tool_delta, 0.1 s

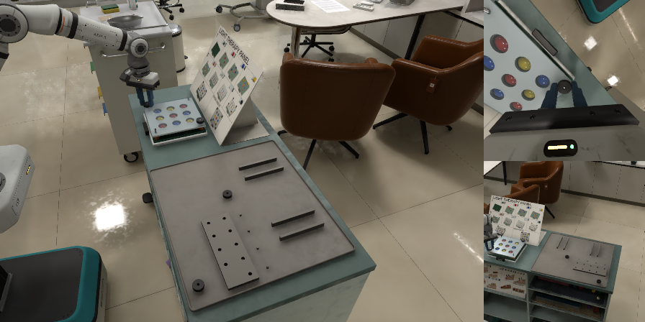R -350 711 1127, 0 100 -1, -96 0 30, 27. Base. Camera 781, 1 66 75, 100 -1 0

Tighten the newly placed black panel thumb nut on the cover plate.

R500500500500500502474 B500500500
